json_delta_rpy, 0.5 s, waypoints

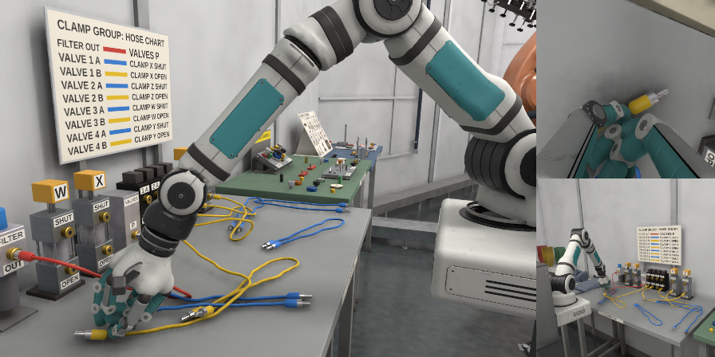R 621 379 17, 38 27 -88, 78 -61 15, 8, tips 0 -5 144, -20 7 93, 16 21 146, -2 4 145, 12 4 124. Base. Camera 159 806 393, 40 -89 -22, -91 -41 1

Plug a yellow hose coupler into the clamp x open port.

{"arm": {"position": {"x": -0.1, "y": 0.6, "z": -1.1}, "rotation": {"roll": 0.2, "pitch": 0.1, "yaw": 0.2}, "thumb": {"thumb_x": 0.0, "thumb_y": 0.7, "thumb_z": 0.1}, "index": {"index_x": -0.1, "index_y": -0.1, "index_z": 0.9}, "middle": {"middle_x": 0.0, "middle_y": -0.1, "middle_z": 0.0}, "ring": {"ring_x": 0.3, "ring_y": -2.1, "ring_z": -1.8}, "little": {"little_x": 0.4, "little_y": -0.4, "little_z": -0.4}}, "base": {"forward": 0.0, "left": 0.2, "turn_left": 0.0}}
